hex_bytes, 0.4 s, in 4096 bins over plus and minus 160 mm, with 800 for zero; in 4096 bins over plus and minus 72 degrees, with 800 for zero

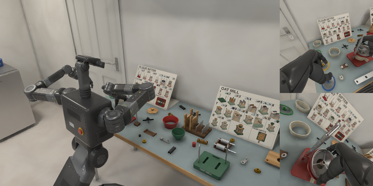R -188 882 1504, 0 100 -2, 73 1 69, 96, tips 13 -14 122, 21 102 125, 4 101 126, -13 96 122, -28 98 106. L -456 778 1653, 33 88 -33, -71 0 -71, 21, tips 15 -22 124, 16 -73 125, 6 -43 75, -10 -40 66, -22 -39 60. Base. Camera 991, -3 46 89, 100 6 0

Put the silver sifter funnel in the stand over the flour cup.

7FC7FE8078068098000007FD6F47BB8008527E680086C8027FC8247FD80081B7F2800800800800800800C69800800800800800800800800800800800800800800800800800800
